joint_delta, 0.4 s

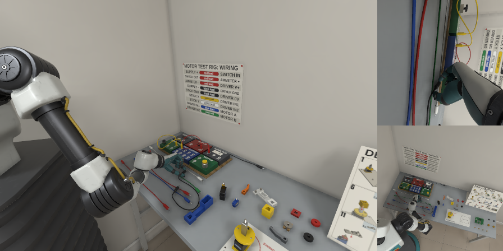R joints -24 25 88 -43 -50 36, 269 -524 12, -18 -73 -66, 97 -24 0, 18, tips 14 24 124, 15 71 125, 7 43 73, -10 40 64, -22 40 59. Torso joints 452. Base. Camera -459 -511 580, 91 -7 -41, -11 -99 -7

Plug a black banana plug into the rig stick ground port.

R495504509499495503493t500505500i501496499m500500497r500500498l501500498 B500500500
